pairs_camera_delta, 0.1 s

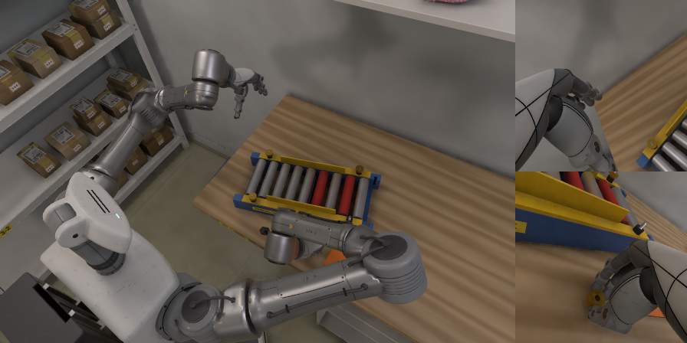R 162 254 1135, 12 58 80, 82 -51 25, 18, tips 16 32 134, 26 69 136, 6 65 135, -12 47 60. L -20 -209 1092, 12 58 80, -59 69 -41, 104, tips 9 10 133, 25 -112 135, 7 -113 135, -11 -113 131. Base. Camera 1103, -12 -58 -80

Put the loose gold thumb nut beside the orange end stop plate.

R: position x=+0 y=+0 z=+0 grip=+1 thumb thumb_x=+0 thumb_y=+0 thumb_z=+0 index index_x=+0 index_y=+1 index_z=+0 middle middle_x=+0 middle_y=+1 middle_z=+0 ring ring_x=+0 ring_y=+0 ring_z=+0 | L: position x=+0 y=+0 z=+0 rotation rx=+0.0 ry=+0.0 rz=+0.0
